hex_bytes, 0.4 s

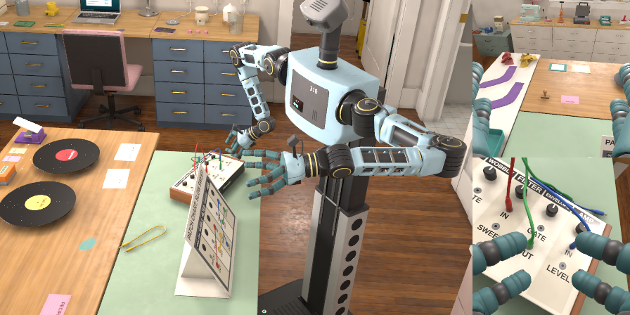R -9 1226 1957, -74 66 14, -1 -22 98, 33, tips 19 -25 109, 19 25 109, -19 25 109, -19 -25 109. L 53 743 1079, -99 15 -6, -6 0 100, 112, tips 19 66 131, 19 -66 131, -19 -66 131, -19 66 131. Base. Camera 1374, 1 54 84, 100 -2 0

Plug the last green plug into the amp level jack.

89B8E178793E68155DB3F800800800800800800800800800800800800800800800800800800000800800800800800800800800800800800800800800800
